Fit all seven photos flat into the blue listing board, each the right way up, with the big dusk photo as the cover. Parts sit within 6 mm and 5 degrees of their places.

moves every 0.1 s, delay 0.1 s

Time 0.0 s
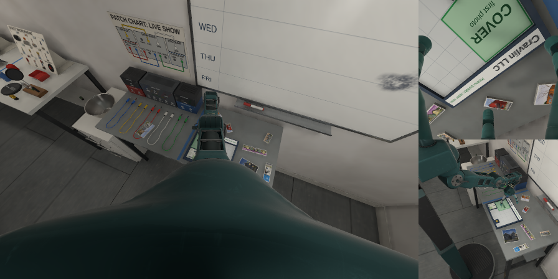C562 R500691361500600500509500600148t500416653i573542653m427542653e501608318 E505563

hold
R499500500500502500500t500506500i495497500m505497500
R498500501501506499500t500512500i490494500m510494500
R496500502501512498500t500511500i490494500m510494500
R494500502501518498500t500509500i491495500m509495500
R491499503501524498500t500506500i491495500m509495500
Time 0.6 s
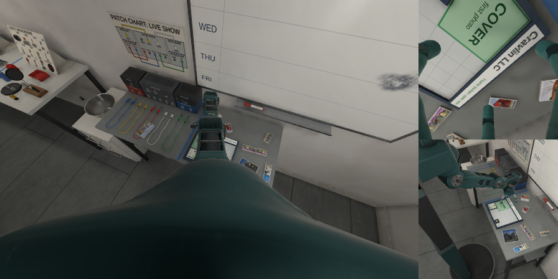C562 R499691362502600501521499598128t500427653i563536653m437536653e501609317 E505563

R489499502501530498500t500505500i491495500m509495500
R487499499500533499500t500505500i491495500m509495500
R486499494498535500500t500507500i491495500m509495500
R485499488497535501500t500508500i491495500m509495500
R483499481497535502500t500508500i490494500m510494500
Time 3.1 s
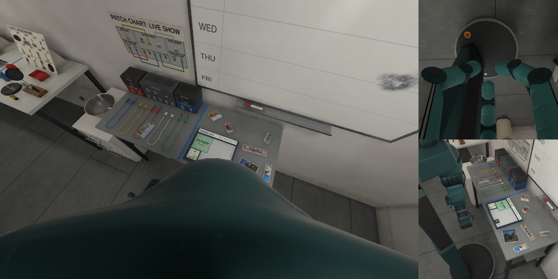C562 R437687255501600500582499558024t500479653i517510653m483510653e511645242 E505563

hold
R500500500
hold
B500500502
B500500512
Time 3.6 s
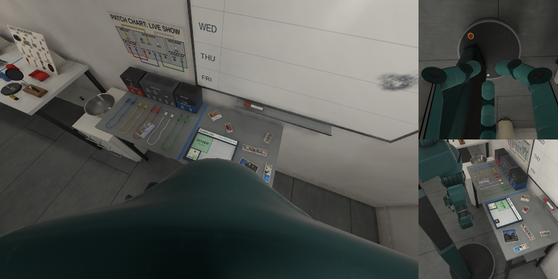C562 R436687254500600500582500557024t500480653i517510653m483510653e511645243 E505563

B500500528
B500500544
B500500556
B500500565
B500500571
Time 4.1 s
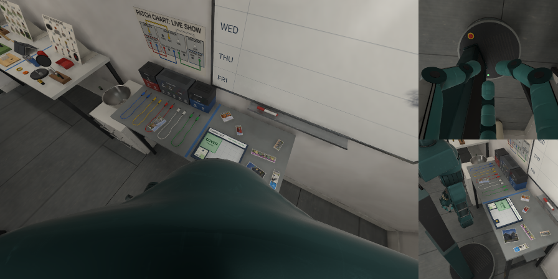C562 R436687254500600500582500558024t500480653i518510653m483510653e512645242 E505563

B500500571
B500500567
B500500560
B500500549
B500500535
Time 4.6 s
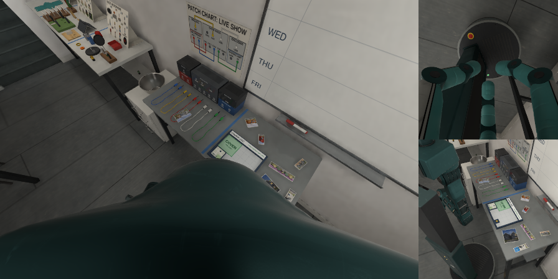C562 R436687254500600500582500558024t500480653i518510653m483510653e512645243 E505563

B500500519
B503500505
B512500495
B524500488
B537499483
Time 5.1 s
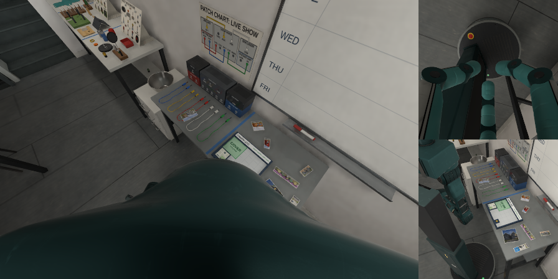C562 R436687255500600500582500558024t500480653i518510653m483510653e511645243 E505563

B548499480
B556499478
B561499476
R501500501 B564498473
B564498473
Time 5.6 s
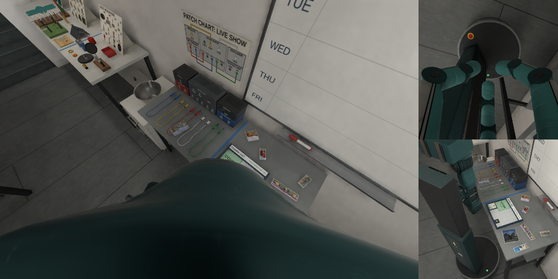C562 R436687254500600500582500558024t500480653i518510653m483510653e511645239 E505563

B560499476
B554499480
B546499481
B536499485
B523500491
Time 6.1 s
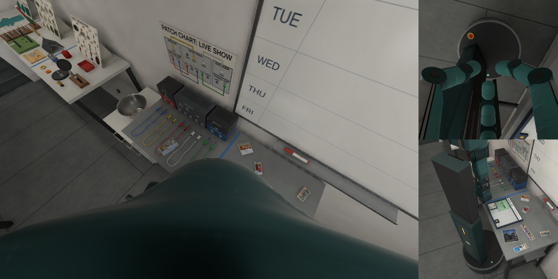C562 R436687253500600499582501558024t500480653i518510653m483510653e511645239 E505563

B510500497
hold
hold
B500500500 E493500
E472500
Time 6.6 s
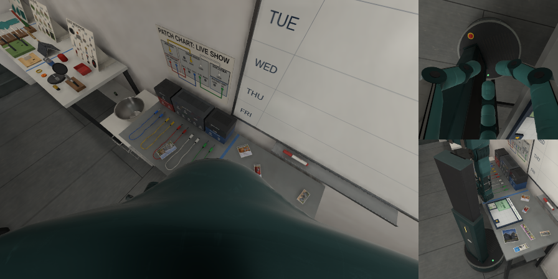C562 R436687254500600500582500558024t500480653i518510653m483510653e511645244 E505563

E439500
E406500
E384500
E378500
E389500
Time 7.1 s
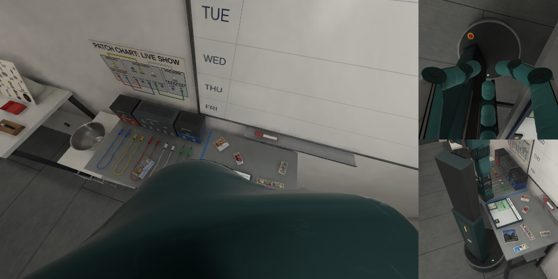C562 R434687228500600500553500585024t500480653i518510653m483510653e507645247 E481563

E417500
hold
hold
hold
hold
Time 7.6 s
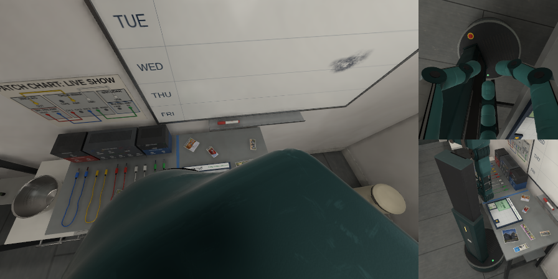C562 R440687205500600500520500598024t500480653i518510653m483510653e502645248 E461563

hold
hold
hold
R494501506500498500500
R487503512501496501500
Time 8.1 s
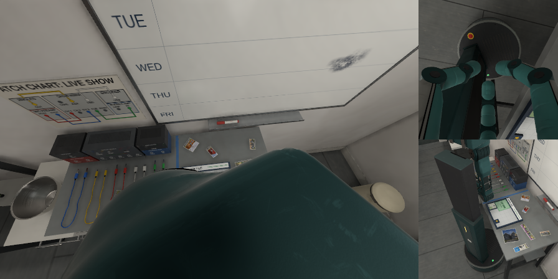C562 R440687205500600500519500598024t500480653i518510653m483510653e502645249 E461563

R478504518501493503500
R472505525501489503500
R465505532502485504500
R460505537503481504500
R457507539505478504500
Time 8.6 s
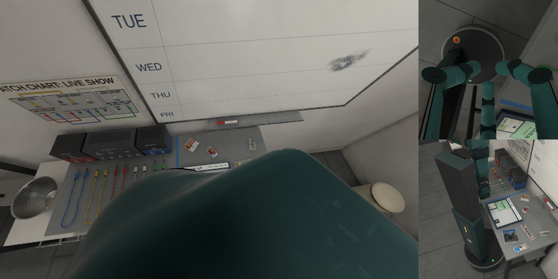C562 R425690219494600501499499600024t500480653i518510653m483510653e494646244 E461563

R454508541508476504500
R452509540511475506500
R452508537513475509500
R459507529514473511500
R468505523514471511500
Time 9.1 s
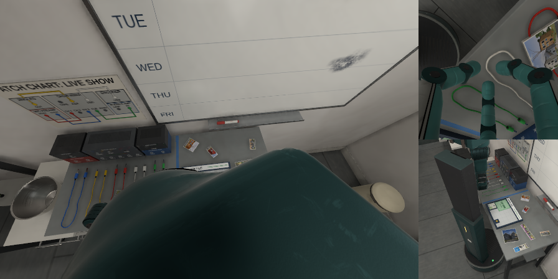C562 R400694240480597513457480588024t500480653i518510653m483510653e471643245 E461563

R474503519514470510500
R477503517514469508500
R479503515513468505500
R481503514512468502500
R485502514512468500500
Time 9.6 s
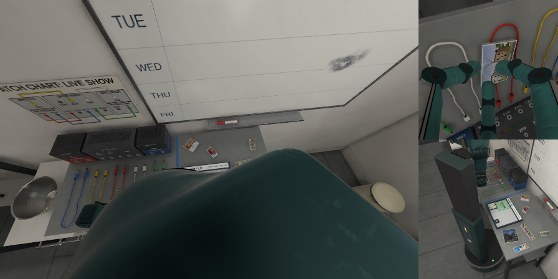C562 R386696250458589517422455544024t500480653i518510653m483510653e463641245 E461563

R487502513511467497500
R489502513510467494500
R489501512509468492500
R490502512508468491500
R491503512507468491500
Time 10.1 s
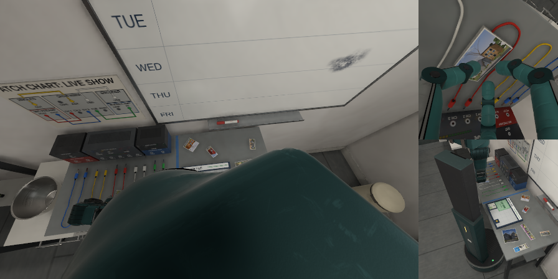C562 R379697257459591507410460483024t500480653i518510653m483510653e454637246 E461563

R494504511506471491500
R496504510505474492500
R497505508504479493500
R498504506503484495500
R499503503502490497500
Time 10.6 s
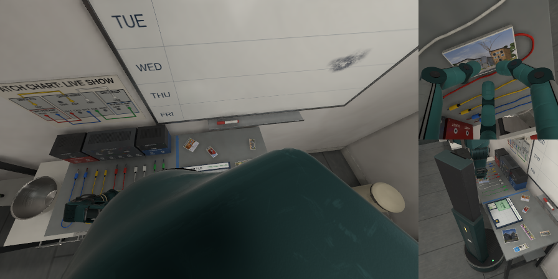C562 R377700262472596498424476439024t500480653i518510653m482510653e446632247 E461563

R500502501502495499500
R500501500501498500500
hold
hold
R496509501
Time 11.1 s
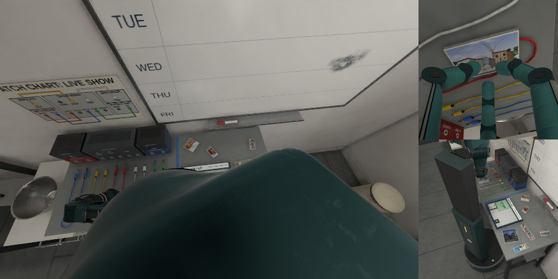C562 R377700263474596498429479433024t500480653i518510653m482510653e445632247 E461563

R493518502
R492519502
R494516500t500503500i497498500m503498500
R497509499t500506500i495497500m505497500
R499503499500500500500
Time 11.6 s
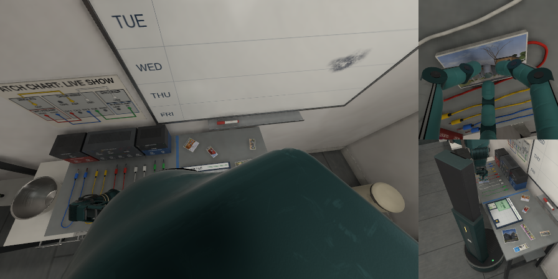C562 R374709263474596498428479433021t500481653i516510653m484509653e440628248 E461563

R500501500t500506500i495497500m505497500
R500501500t500506500i495497500m505497500
R499501500t500506500i495497500m501499500
R499501500t500500499i495497499
Rt500508496i491495495m511494494
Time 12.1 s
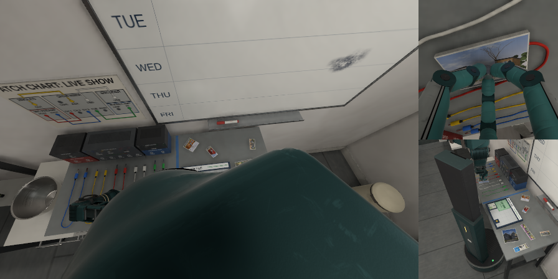C562 R374709263474596498428479433009t500488654i511506654m487507654e438627248 E461563

Rt500520488i476486482m527484481
Rt500529481i467481470m537479469
Rt500523485i472484477m531482475
R500499500t500522486i473485478m531482476
R502493501
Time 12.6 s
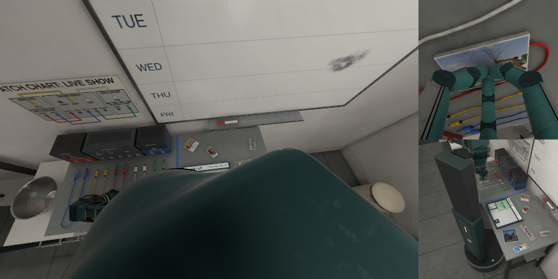C562 R374709263474597498428479433005t500490652i508505652m489507653e438627248 E461563

R504485501499501500500
R509479501498507499500
R514476502496513500500
R520475504493517506500t500525484i470483474m534480471
R524476505492519512500t500529480i466481468m538478465
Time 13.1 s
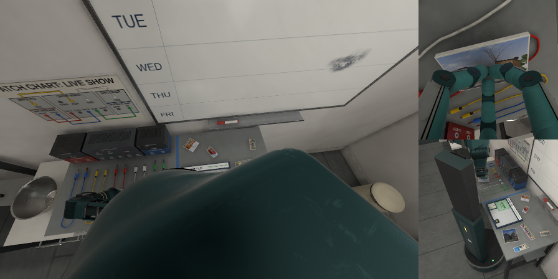C562 R378700264473596497421476444005t500490652i508505652m489507653e444631249 E461563

R525478504491522517500t500530478i464480465m539477462
R524482502490525519500i464480466
R522487501489528517500t500529479i465481466
R521492500488530513500
R520496499487530509500
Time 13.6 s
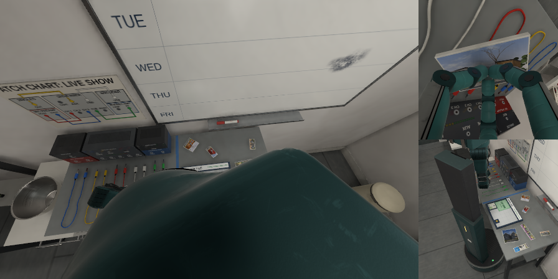C562 R390689265444583501417445490005t500491651i508505651m489507653e468642249 E461563

R520498499486530506500i465481466
R520499499485531503500i465481466
R521500500484531501500t499529479i465481466m540477461
R522502499483531499500t499529479i464481466
R522504499483531497500t499529479i464481466
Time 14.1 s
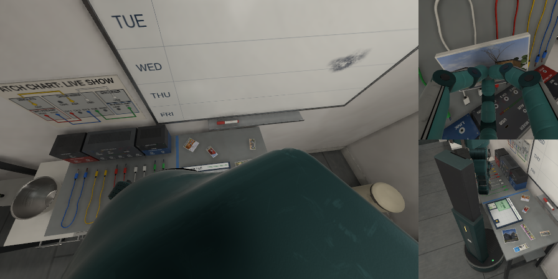C562 R401689265442581512433445550004t500491651i508505651m489507653e483645247 E461563

R522505500484530494500i464481466
R523506500484529493500i464482466
R523507500484529492500t499529480i464482467m539477462
R524507500483530491500t499529480i464482467
R526507500484529490500i464482466m540477461
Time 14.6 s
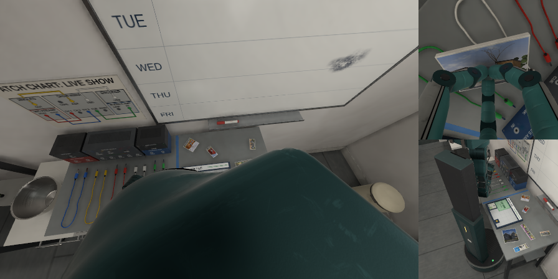C562 R414692265460591514470473591004t500491651i508505651m488507653e490646245 E461563

R527507500484529489500t499529480i464482466
R528506500484529489500t499529479i464482466
R529504500485530490500t499529480i464482467m539477462
R531502502487531491500t499528480i464482467
R532501504488531492500t499528480i464482466
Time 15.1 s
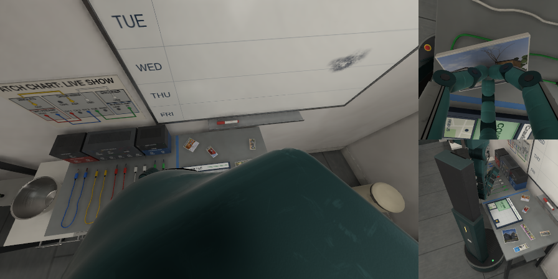C562 R430695264483599501522503598004t500491651i508505651m488507653e495645241 E461563

R536501506488531493500t499528480i464482466m540477461
R538500508489532494500t499528480i464483466
R538500509491533493500t499528480i464483466
R537499509491533492500t499528480i464483466
R539498509491532492500t499528480i464483467
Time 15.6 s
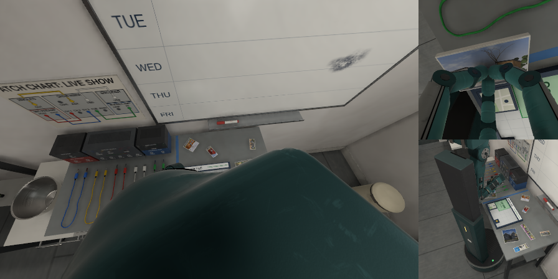C562 R449695267492599487574515566004t500491651i508505651m488507653e500644230 E461563

R541497510492532493500t499528480i464483467
R543498506494533493500t499528481i464483467
R542499502495533492500t499528481i464483467
R541500497498533490500t499528481i464483467
R540502494501533489500t499528481i464483467
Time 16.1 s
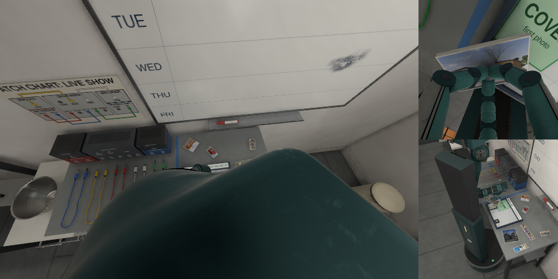C562 R471694270492597478599510508004t500491651i508505651m488507653e491642219 E461563

R539504491503532488500t499528481i464483467
R538505492504531486500t499528481i464483467
R537506496503527487500t499527481i464483467
R535508501502522490500t499527481i464484467m540477460
R530510503501517492500t498527481i464484467
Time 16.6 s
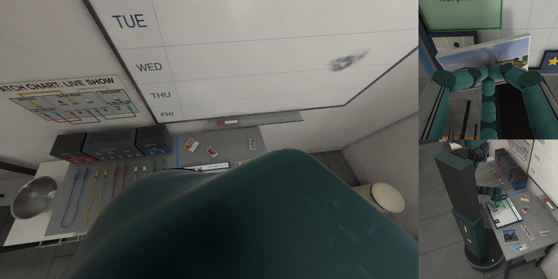C562 R491696267500599484588492453004t500491651i508505651m488507653e473637212 E461563

R524510503501512495500t498527481i464484467
R515509501500506497500t498527482i465485469
R508509500500502498500t500526481i469482470m533481469
R500500500500500500500t500496503i504502504m497502503
Rt500499503i501501504m500500503
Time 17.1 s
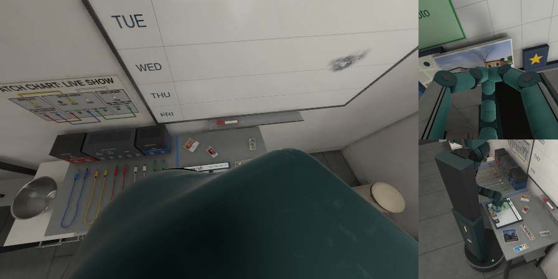C562 R500701267504599484579488440000t500494650i505503649m494503650e467638218 E461563

Rt500501502i500500503m502499502
Rt500504500i497498500m504498500
Rt500514492i483490488m518490488
Rt500525483i470483474m531482474
R496497496t500520486i475485479m526485478
R491491491t500505494i490494491m510494490
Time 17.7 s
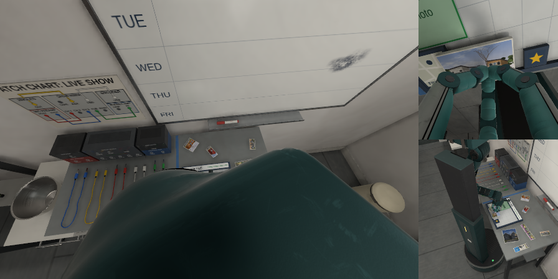C562 R500700267503599485579488440000t500494652i506503652m494503653e467638218 E461563

R490491490504504500500t500490499i507504499m493504498
R494496492510511501500t500486501i512507501m488507501
R497499495512513501500t500488502m489506502
R499500498509511501500
R500500500505507501500
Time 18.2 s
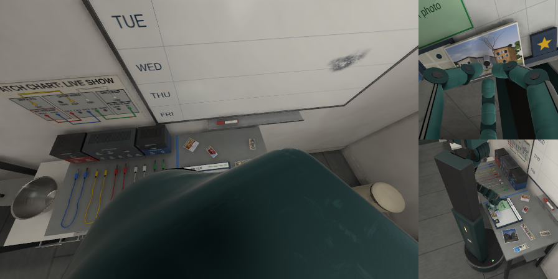C562 R496697264501600496571496430018t500481652i514508652m485508652e452632221 E461563

R501500500
hold
hold
hold
R500505500
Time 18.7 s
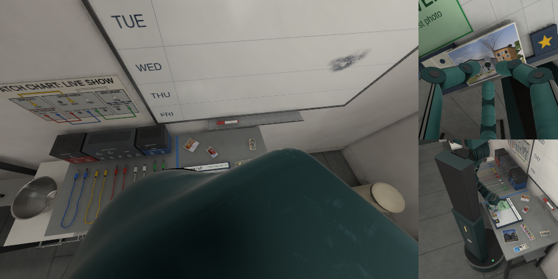C562 R496697264500600500567500426024t500480652i517510653m482510653e447631226 E461563

R500510501
R500513501
R500514500501500499500
R500513499
R499510499500500500500t500503500i497498500m503498500
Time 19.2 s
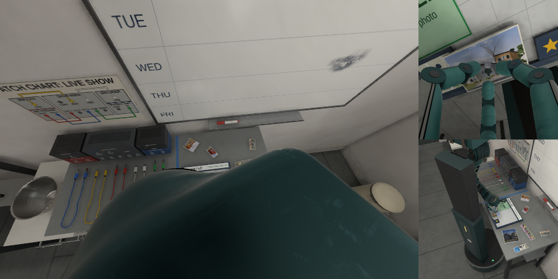C562 R496703264500600501567500426024t500480652i517510653m482510653e448632226 E461563

R500506500t500505500i495497500m505497500
R500503500t500505500
R500502501t500505500i495497500m505497500
Rt500505500i495497500m505497500
R500501500t500505500i495497500m505497500
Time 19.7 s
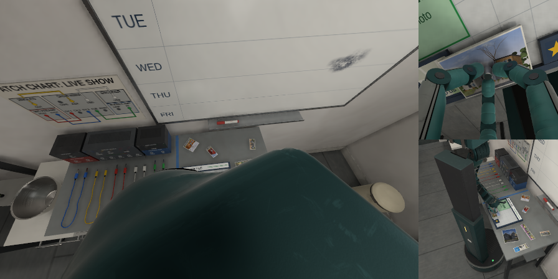C562 R496706264500600500567500426013t500485652i513507653m487507653e448632227 E461563

R500501500t500501500i498499499m502499499
Rt500512493i484491489m516491489
Rt500524484i470483475m530483475
R500501500t500531477i462478463m538478463
Ri463479464m537479464
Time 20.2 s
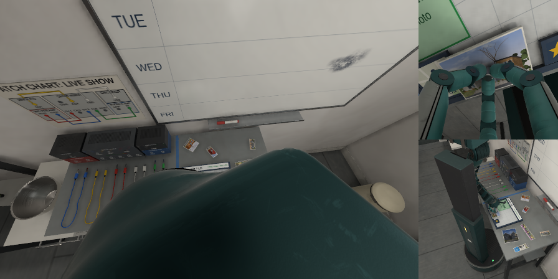C562 R496706264500600501567500426006t500489652i510506652m490506652e448632227 E461563

R500499500t500529479i464479465m536479465
R504496503
R507493506500499500500
R510494508
R509497507499499500500
